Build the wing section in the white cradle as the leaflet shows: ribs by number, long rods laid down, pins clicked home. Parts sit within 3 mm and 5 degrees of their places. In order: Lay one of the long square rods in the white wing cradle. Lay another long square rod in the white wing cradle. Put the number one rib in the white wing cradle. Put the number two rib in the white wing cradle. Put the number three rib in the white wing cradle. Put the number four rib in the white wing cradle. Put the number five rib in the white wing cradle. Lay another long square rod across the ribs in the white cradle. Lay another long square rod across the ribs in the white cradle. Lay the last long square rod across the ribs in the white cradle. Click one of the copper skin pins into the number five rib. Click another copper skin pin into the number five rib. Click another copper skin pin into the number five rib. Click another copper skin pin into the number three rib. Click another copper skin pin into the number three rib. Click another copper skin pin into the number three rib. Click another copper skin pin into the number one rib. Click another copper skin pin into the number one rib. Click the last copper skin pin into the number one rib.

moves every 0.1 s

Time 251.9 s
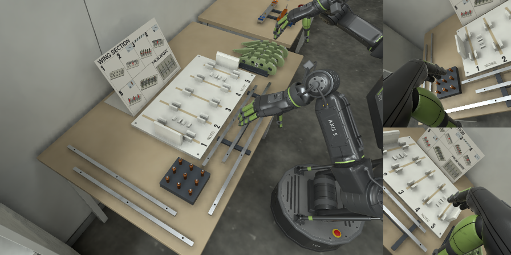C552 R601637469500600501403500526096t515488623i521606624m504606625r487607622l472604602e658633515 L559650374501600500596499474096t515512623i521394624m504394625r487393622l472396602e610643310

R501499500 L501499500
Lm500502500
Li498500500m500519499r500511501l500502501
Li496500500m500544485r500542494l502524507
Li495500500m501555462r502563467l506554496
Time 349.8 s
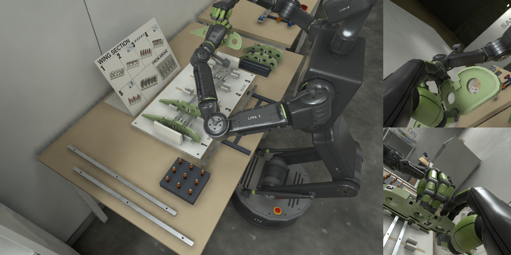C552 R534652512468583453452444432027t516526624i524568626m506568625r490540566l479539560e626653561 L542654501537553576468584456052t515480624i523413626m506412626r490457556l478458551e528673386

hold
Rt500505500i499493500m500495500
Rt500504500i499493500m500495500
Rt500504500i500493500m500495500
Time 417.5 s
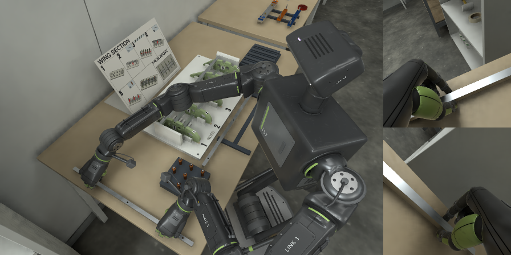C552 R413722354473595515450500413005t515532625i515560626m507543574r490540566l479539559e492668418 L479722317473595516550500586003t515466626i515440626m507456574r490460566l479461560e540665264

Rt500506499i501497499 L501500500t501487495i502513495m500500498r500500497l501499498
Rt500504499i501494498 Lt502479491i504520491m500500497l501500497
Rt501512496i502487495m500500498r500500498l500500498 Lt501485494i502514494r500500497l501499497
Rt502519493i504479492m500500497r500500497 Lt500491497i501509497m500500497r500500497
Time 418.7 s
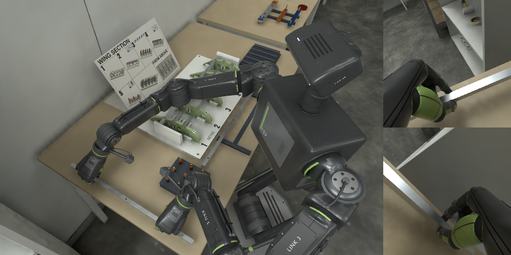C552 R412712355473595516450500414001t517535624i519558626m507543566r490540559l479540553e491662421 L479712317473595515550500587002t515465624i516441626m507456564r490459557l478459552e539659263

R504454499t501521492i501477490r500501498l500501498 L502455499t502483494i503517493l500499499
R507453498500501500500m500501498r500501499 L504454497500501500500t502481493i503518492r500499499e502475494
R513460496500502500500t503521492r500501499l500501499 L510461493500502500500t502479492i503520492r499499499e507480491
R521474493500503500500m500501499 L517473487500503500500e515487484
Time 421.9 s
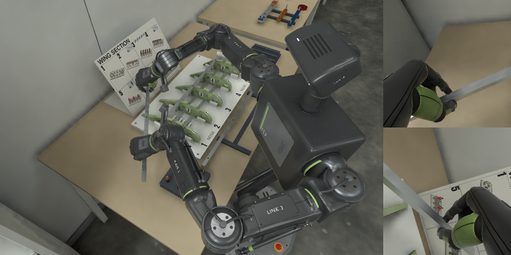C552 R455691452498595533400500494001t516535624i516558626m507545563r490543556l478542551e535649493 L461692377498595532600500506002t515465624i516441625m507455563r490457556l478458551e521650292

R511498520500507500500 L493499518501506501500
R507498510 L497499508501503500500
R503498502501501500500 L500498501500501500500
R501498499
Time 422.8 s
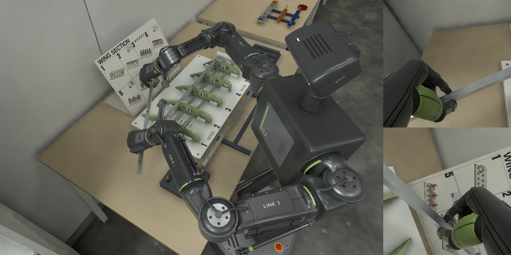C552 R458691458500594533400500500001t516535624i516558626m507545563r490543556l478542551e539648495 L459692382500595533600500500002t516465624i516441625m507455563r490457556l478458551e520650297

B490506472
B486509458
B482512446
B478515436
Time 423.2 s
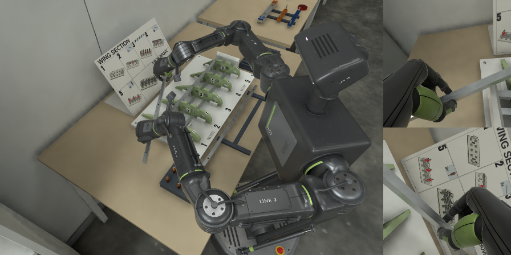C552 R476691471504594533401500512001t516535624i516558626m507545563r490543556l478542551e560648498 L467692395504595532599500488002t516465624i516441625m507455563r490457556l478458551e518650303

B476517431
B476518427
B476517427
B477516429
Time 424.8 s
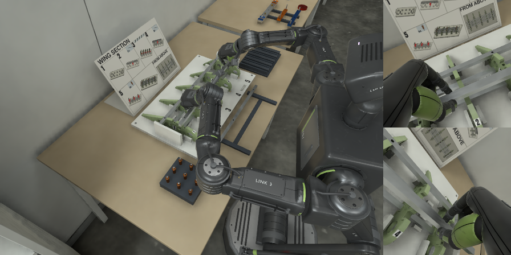C552 R546691498516594528413500550001t516535624i516558626m507545563r490543556l478542551e634648489 L508692431516595528587500450002t516465624i516442625m507455563r490457556l478458551e518650327

hold
R500508496 L499507497
R500517494 L499516495499501501500
R500520494499501501500 L499520494
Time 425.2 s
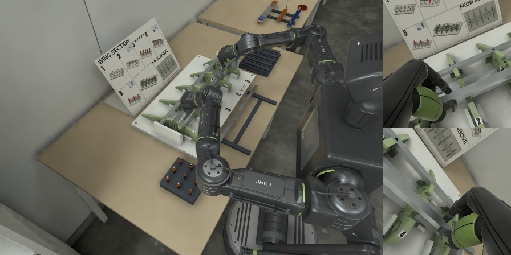C552 R545695497517594528413500550001t516535624i516558626m507545563r490543556l478542551e633649489 L508696431516595527586500450002t516465624i516442625m507455563r490457556l478458551e518652327

R500519497 L499518496
R501515498 L500514498
R501509499 L501510498
R501507499 L501507498
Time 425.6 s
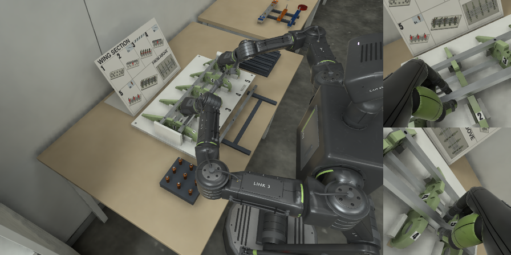C552 R545702496516595527414500551002t516535624i516558626m507545563r490543556l478542551e633650489 L507702430516595527586500449002t516465624i516442625m507455563r490457556l478458551e519656326

R500506499 L500506498
R501503499
hold
hold
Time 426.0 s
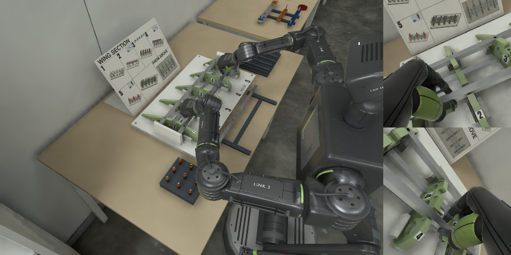C552 R545704496516595527414500551002t516534624i516557626m507545563r490543556l478542551e633650489 L507704430516595527586500449002t516465624i516442625m507455563r490457556l478458551e519658326

L501500499
Rt501517494i503483494 L501501499t501485495i503515494
Rt500506498i501494498 Lt500495498i501505498
Rt500499500i500501500 Lt500501500i500499500
Rt500497500i499503500 Lt500503500i499497500
Rt500495500i499505500 L501500499t500505500i499495500
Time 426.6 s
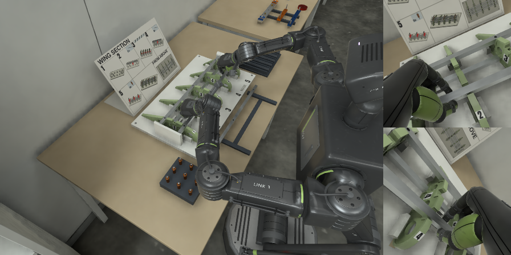C552 R545704496516595527414500551005t516532625i516559626m507545563r490543556l478542551e633650489 L507704430516595527586500449005t516467624i516440625m507455563r490457556l478458551e519658326

R500499499t500494499i499507499m500499505r500500503l501498502 Lt500505500i499495500m500502503r500500503l500502504
Rt500497500m500499504r500499504l501497503 Lt499504500m500501503r500501503l500501503
Ri500502500m500499508r500498507l500499504 Lm499501507r500502507l501502506
R501497498r500499504l500499503 L500496498t499500500m499500504r500501503
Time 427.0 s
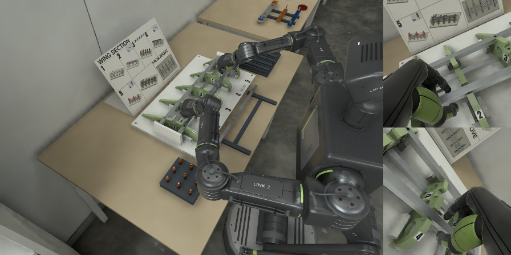C552 R545704496516595527414500551012t515528624i515566625m507543568r490541560l478539554e633650489 L507705430516595527586500449012t515472624i515435625m507456567r490459560l478460555e519658326

R501488498m499501504r500500504 L500487498r500500502l500500503
R500477496m499500502r500500502l501500502 L501476497m500500502r500500502l500500502e498484499
R499468486499499500500m500500502r500500502l501500502 L501468487499499500500
R498467474498499501500m500500502r500500502 L501466474498499501500m500500502
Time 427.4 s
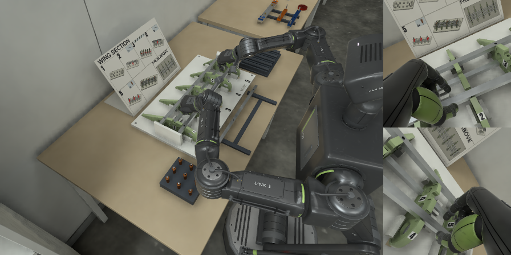C552 R545698495516595527414500551012t515528625i515565626m506543572r490541564l478539557e633650489 L507698429516595527586500449011t515471624i515434625m506457570r490459563l478461558e518652324

R495476461498498501500l500500502 L500475459498499501500m500500502r500500502l501500501
R494490451497498501500m500500501r500499501 L500489449497498501500m500500502
R493497447497498501500m500500501r500499501l500500502e476502502 L499498445496498501500m500500502r500500502e495495457
R493499447496498502500e473501501 L499499445496498502500m500500502r500501501e497492456
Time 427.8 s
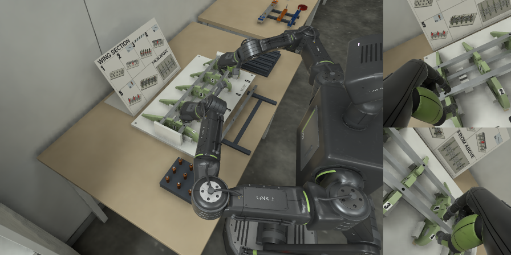C552 R543690475513596523412500548011t515528625i515565626m506543574r490540566l478539559e625650490 L507690408513596523588500452011t515471624i515434625m506457573r490459565l479461560e515648307

R494499448496498502500e467502498 L500500446496498502500
R495499448496498501500e465505498 L501500446496498501500
R494499446496498502500e458505494 L500500445496498501500
R493499446497498502500 L499500444495498501500
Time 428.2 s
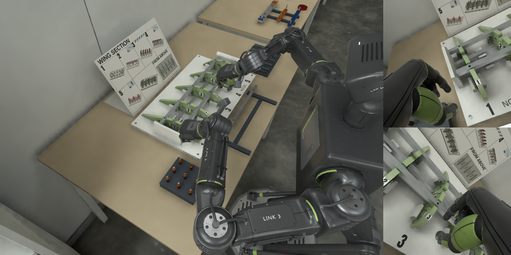C552 R540690452509598518411500545011t515528625i515565626m506543574r490540566l478539560e610651489 L506690385509598519589500455011t515471624i515434625m506457574r490460566l479461560e517646287

R493499447497498501500 L499500444495498501500
R493498447496497501500e452503485 L500498445496498502500
R494499447496497502500e454493483 L500499446496498502500
R494499446496498502500e452482478 L500499445496498502500
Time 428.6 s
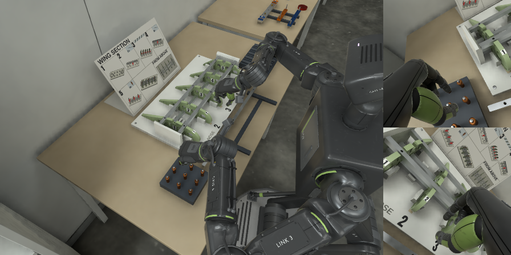C552 R538690432507599513409501542011t515528625i515565626m506543574r490540566l478539560e589652482 L506690364507599514591500458011t515471624i515434625m506457574r490460566l479461560e525646267

R494498447496498502500 L500499446496498501500
R493498447496498502500e456470470 L499499445496498501500
R494500448496498502500e460460465 L499500446496498502500
R494498449497498502500e463462461 L500499446496498502500
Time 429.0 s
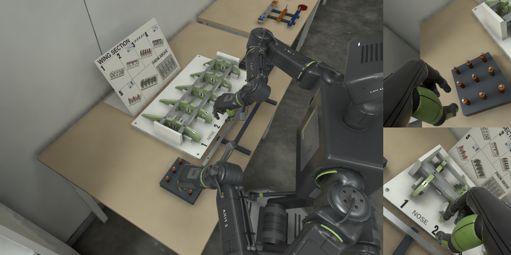C552 R535690407504600508408500539011t515528625i515565626m506543574r490540566l478539560e570640469 L505690338504600508592500461011t515471624i515434625m506457574r490460566l479461560e539646248

R495499448496498502500e466471458 L500499446496498502500
R494499451496498502500e471479459 L500499449496498501500
R495499457496498502500e477488464 L500499455496498501500
R496499465497498502500e482497471 L500499463497498501500
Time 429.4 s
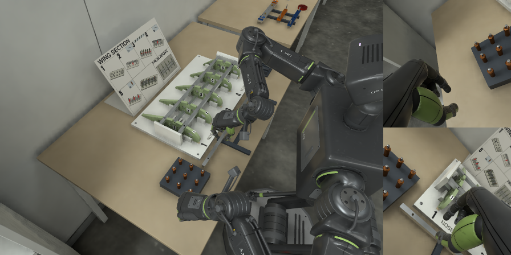C552 R532690385501600503407500537011t515528625i515565626m506543574r490540566l478539560e557630451 L505690315501600503593500464011t515471624i515434625m506457574r490460566l479461560e558646234

R498499474 L500498472498499501500
R499499482498499501500 L501498480498499501500
R500499491 L501499490
hold
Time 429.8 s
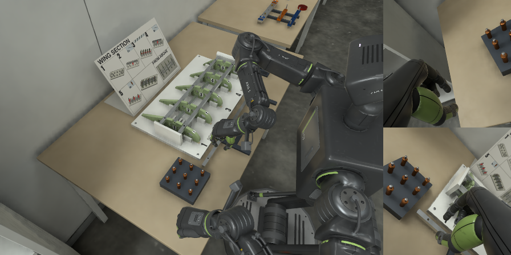C552 R531690376500600501406500535011t515528625i515565626m506543574r490540566l478539560e553631443 L505690306500600500594500465011t515471624i515434625m506457574r490460566l479461560e566647230

R501499500
hold
hold
B500494498
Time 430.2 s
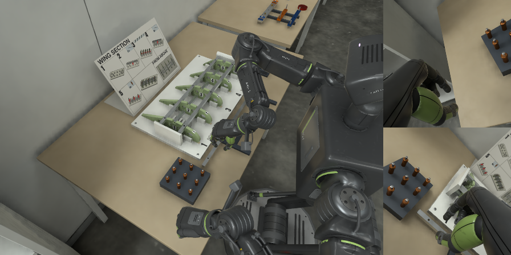C552 R531690376500600500406500535011t515528625i515565626m506543574r490540566l478539560e553631443 L505690306500600500594500465011t515471624i515434625m506457574r490460566l479461560e566647230

R501499501 B499484495
B497473492
B496462489
B495452486
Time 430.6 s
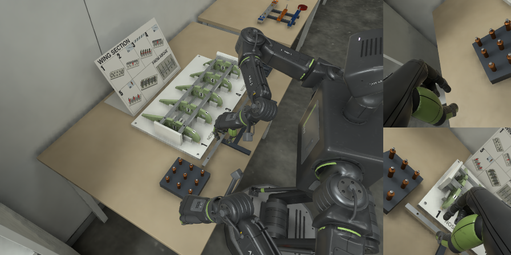C552 R534690385500600501407500537011t515528625i515565626m506543574r490540566l478539560e559631455 L507691315500600501593500463011t515471624i515434625m506457574r490460566l479461560e566647242

B494445483
B493440482
B493436481
B493434480
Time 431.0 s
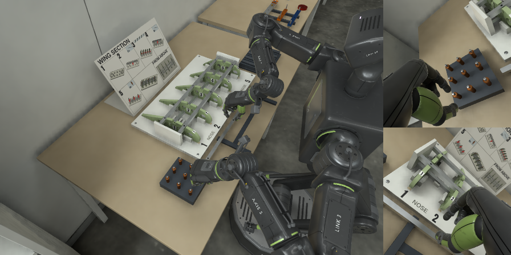C552 R547690416500600500409500542011t515528625i515565626m506543574r490540566l478539560e574631481 L515690348500600500591500458011t515471624i515434625m506457574r490460566l479461560e571647268

B493433479
B493434480
B494440482
B494445483
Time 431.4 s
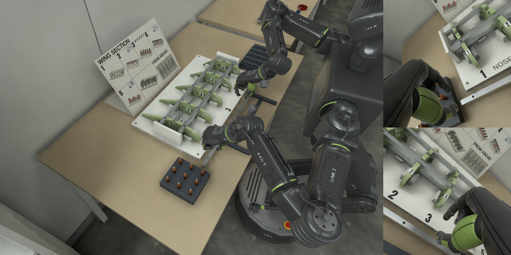C552 R561690447500600500412500547011t515528625i515565626m506543574r490540566l478539560e591631510 L526690381500600500588500453011t515471624i515434625m506457574r490460566l479461560e576647297

B495453486
B496462489
B497472492
B498483495
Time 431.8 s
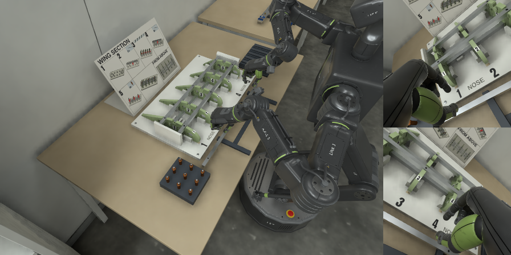C552 R571690465500600500414500550011t515528625i515565626m506543574r490540566l478539560e603631526 L533690400500600500586500450011t515471624i515434625m506457574r490460566l479461560e580647314

hold
hold
hold
hold
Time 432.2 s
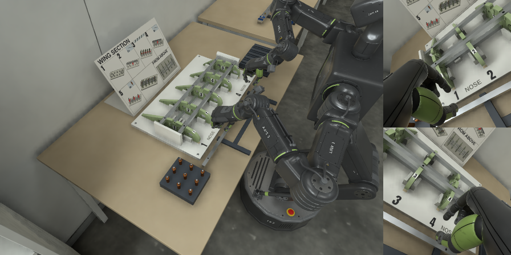C552 R571690465500600500414500550011t515528625i515565626m506543574r490540566l478539560e604631528 L533691400500600500586500450011t515471624i515434625m506457574r490460566l479461560e581647316

hold
hold
hold
hold
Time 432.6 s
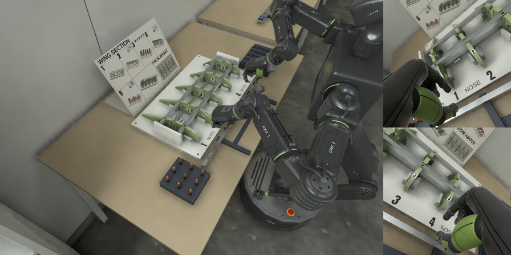C552 R571690466500600500414500551011t515528625i515565626m506543574r490540566l478539560e604631528 L534690401500600500586500450011t515471624i515434625m506457574r490460566l479461560e581647316

hold
hold
R502510500 L501510500
R503523500 L500522500
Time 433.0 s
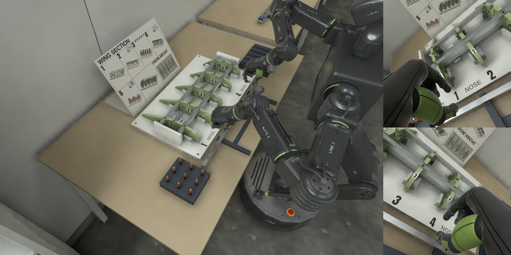C552 R571692465500600500414500551011t515528625i515565626m506543574r490540566l478539560e604632528 L533692401500600500586500450011t515471624i515434625m506457574r490460566l479461560e581647316

R503535499 L498534499
R503541499 L497541499
R502541499e493523493 L499541499500501500500
R501536500 L501535500
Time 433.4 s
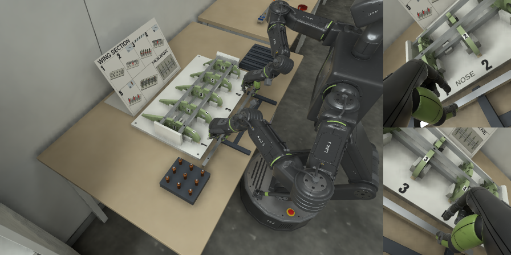C552 R572709465500600500414500551011t515528625i515565626m506543574r490540566l478539560e601642526 L532709400501600500586499449011t515471624i515434625m506457574r490460566l479461560e580649316

R501527501 L502526500500500501500
R502520501 L502519500
R502513501 L502512501
R501509500 L501508501
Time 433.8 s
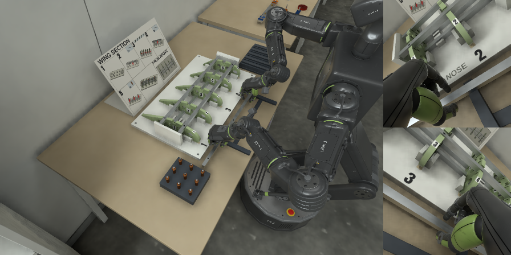C552 R572718465500600500414500551011t515528625i515565626m506543574r490540566l478539560e601648525 L532718400500600500586500449011t515471624i515434625m506457574r490460566l479461560e579650317

L501504500
hold
hold
R502499501
hold
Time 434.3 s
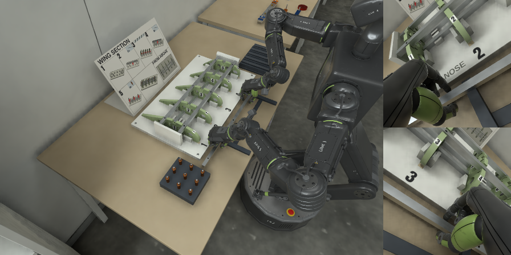C552 R572719464500600500414500551011t515528625i515565626m506543574r490540566l478539560e600649525 L532719400500600500586500449011t515471624i515434625m506457574r490460566l479461560e579650317

hold
R501499501
hold
R501499501
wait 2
Rt499506500i500494500 Lt500495500i500504500
hold
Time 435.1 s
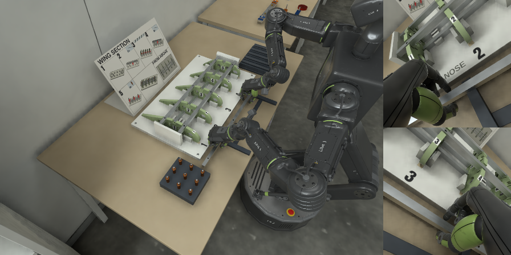C552 R572719465500600500414500551010t515529625i515564626m506543574r490540566l478539560e601649525 L532719400500600500586500449010t515470624i515435625m506457574r490460566l479461560e579650317

Rt500506500i501494500 Li500505500
Rt500505500i501494500 Lt500496500i500505500
Rt500501500i500497500 Lt500496500i500505500
Rt501509497i501491497m500500499r500500499l501500499 Lt500496500i500500499
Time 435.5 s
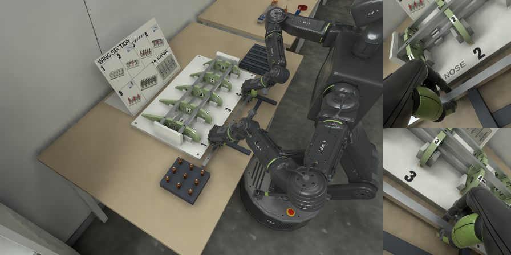C552 R572719465500600500414500551003t515533625i516559627m506543574r490540566l478539560e601649525 L532719400500600500586500449003t515466625i515439626m506457574r490460566l479461560e579650317

Rt502517494i503484493m500500497r500500497l501500497 Lt500496499i501506498
Rt503523491i504479490 Lt501488495i502514495m500500497r500499498l500500498
Rm500500497r500500497l501500497 Lt502481492i504521492r500500497
Ri503479491m500500497r500500497l501501497 Lt502480492i504521492m500500497l501500497
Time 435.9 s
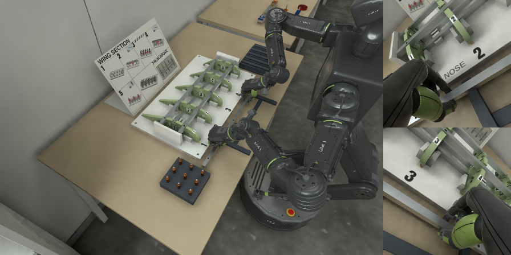C552 R572720465500600500414500551001t515535624i516558625m506544572r490540563l479539557e601649525 L532719400500600500586500449001t515465624i516441625m506457572r490460565l479461558e579650317

Rt502522492m500500497 Lm500500497r500500497
R501499500m500500497r500500497l500500498 Lm500500497r500500497l501500497
R501495499i492479490m500500497r500501497l500500498 L502495502t502480492m500500497
R501488498t501524491m500500497l500500498 L502488502m500500497r499500497l500500498
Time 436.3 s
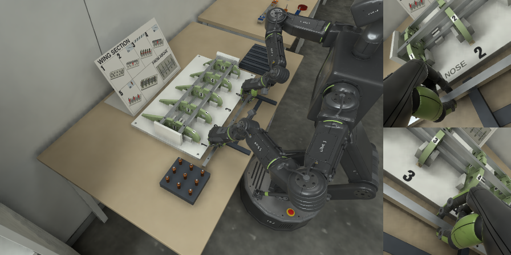C552 R572719465500600500414500551001t516534625i526557626m506544567r490540560l479540554e601649526 L532719400500600500586500449001t516464624i518441625m506457568r491460561l480461555e579650317

R501478499e500485500 L501477502m500500497l500500498e502498498
R502468501500500500500t508522491i503479491m500500497r500501498l500501498e502478501 L501467500
R501459501e504474504 L501458500m500500497r500499498l500499498
R501451502e506472503 L500451501
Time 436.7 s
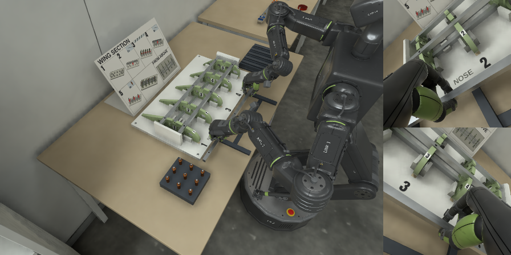C552 R572709465500600500414500551001t513534624i516557625m506544564r490541557l479540552e602640526 L532709400500600500586500449000t517464624i519441626m506456565r490460559l479461553e581649316

R496454507i504480492m500501499r500501499l500501499e510473509 L495454507
R487465515 L487465515m500499499r500499499l500499499
R483480519 L483479519
R484491517i496477489r499501499 L485490519
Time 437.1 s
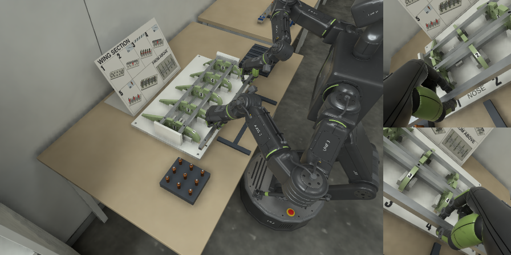C552 R568692470500600501414500551002t518535624i526557626m506545563r490542556l478542551e607632531 L527692404500600500586500449001t516464624i518441626m506456563r490459557l478459551e575647320

R489496511 L490497514t503481493i501521491r500498499l500499499
R495498504
Rt507522492i501478491
hold
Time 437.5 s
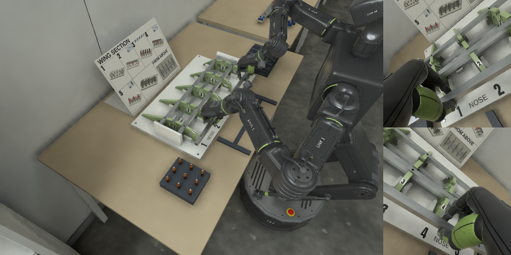C552 R564692473500600500414500551001t515535624i516558625m506545563r490543556l478542550e608632533 L524692408500600500586500449001t516464624i516441625m506456563r490457556l478458551e571647323

Ri503480492
R497499506 L496498506
R490499514 L489498513
R480499524499500500500 L480498522500499500500e479498521
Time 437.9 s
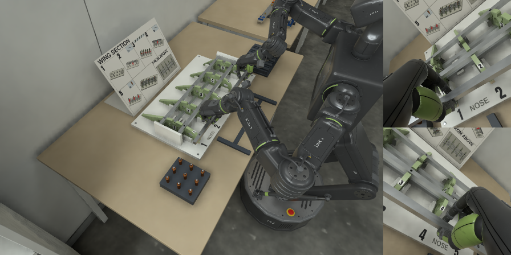C552 R562692475500600500414500551002t516534625i516557626m507545563r490543556l478542550e609633535 L522692410500600500586500449001t516464624i516441625m506456563r490457556l478458551e569647325

R472499532 L472498530
R467499537 L467498535
R464500539e510504510 L465499537e470498538
R467498537500499501500e507502506 L467498534500499501500e475496538
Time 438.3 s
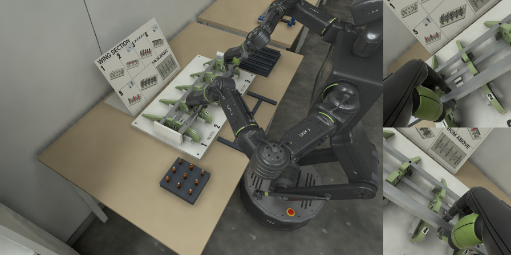C552 R548692489501600500414501550002t516534625i516557626m507545563r490543556l478542550e614634540 L508692424501600500586499449001t516464624i516441625m506456563r490457556l478458551e556647339

R471497533e504502504 L471497530
R478497526 L478497523
R484499520 L483498517
R490499512 L490498510
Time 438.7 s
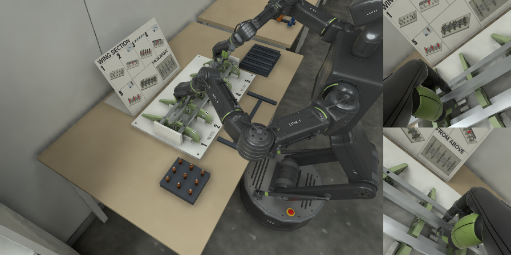C552 R537692500500600500413500549002t517534625i516557626m507545563r490543556l478542550e615635541 L497692435501600500587499450001t516464624i516441625m506456563r490457556l478458551e549646352

R496498506 L496498504
Rt504523491
hold
hold
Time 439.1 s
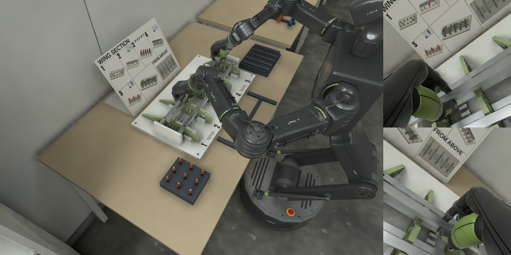C552 R535692501500600500413500549002t517534625i516557626m507545563r490543556l478542550e615636541 L496692437500600500587500450001t516464624i516441625m506456563r490457556l478458551e549646353

R502508502 L502507500
R502517503500499500500 L502516500500499500500
R501520503 L502519500
R501517502 L502517500
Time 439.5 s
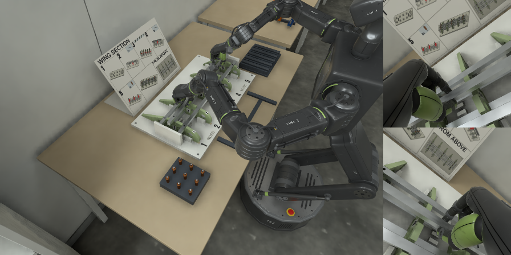C552 R535698502500600500412500548002t517534625i516557626m507545563r490543556l478542550e615639542 L496697437500600500587500451001t516464624i516441625m506456563r490457556l478458551e548648353

R502513501 L502513500
R502509501 L502509500
R502507501 L501506500
R502507501 L501506499
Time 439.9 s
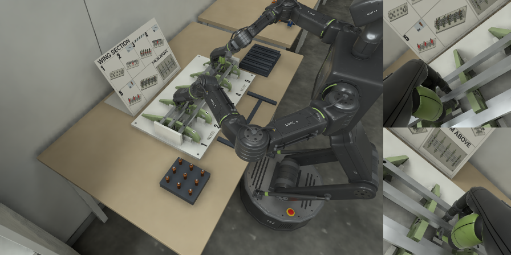C552 R535702502500600500412500548002t517534625i516557626m507545563r490543556l478542550e614642542 L497702437500600500587500451001t516464624i516441625m506456563r490457556l478458551e548650353

L501503499
hold
R501500501
hold
Rt502517494i502485494 L501499500t501485494i502515494
Rt501506498i501495498 Lt501495498i501505498
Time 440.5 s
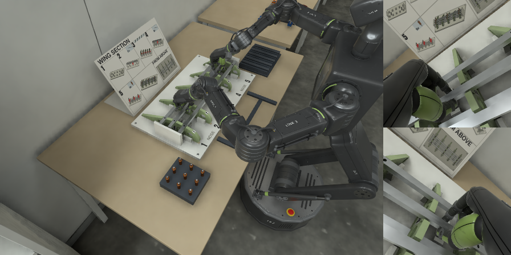C552 R535704502500600500412500548002t517534625i516557626m507545563r490543556l478542550e614643542 L497703437500600500587500451001t516464624i516441625m506456563r490457556l478458551e549651353

Rt500499500i500501500 Lt500501500i500499500
Rt500497500i500503500 L501499499t500503500i500497500
Rt500496500i499505500 Lt500504500i499495500
Rt499494500i499508500m500500502r500498504l501498502 Lt499505500i499495500m500499503r500502504l500502504
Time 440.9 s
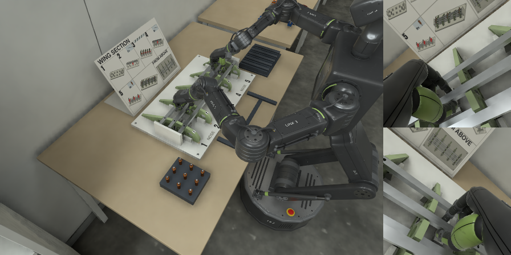C552 R535704502500600500413500549007t516530625i516560626m507545563r490543556l478542550e614643542 L496704436500600500587500451006t516468624i516438625m506455563r490457556l478458551e549651353

Rt499497500i499506500m500499507r500499504l501498505 Lm500501504r500501504l500501503
Rt499499500i499503500m500499505r500498507l500499504 Lm500501508r500502507l501502505
R502498500m500498505l500499505 L502497501m500500505l501501502
R502489500i500499500m500499504r500500504e500491499 L501488501i500501500m500500504r499500504l500500502
